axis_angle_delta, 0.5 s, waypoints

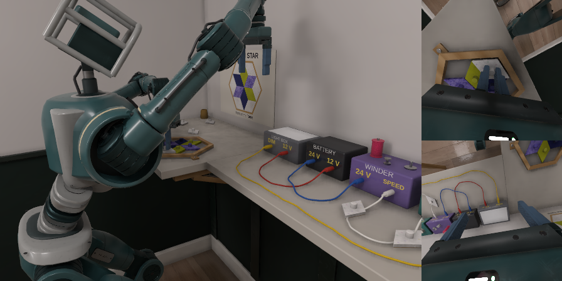R 488 -110 298, 0 0 -100, 0 100 0, 110. L 268 113 36, 0 0 -100, -68 74 0, 13. Base. Camera -94 -894 373, 46 84 -29, 87 -49 -3

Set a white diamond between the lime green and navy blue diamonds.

right position: 0.0 0.0 0.0
left position: 0.0 0.0 -0.8; rotation: -0.09 -0.83 -0.54 0.1; gripper: 0.9
base: 0.0 0.0 0.0
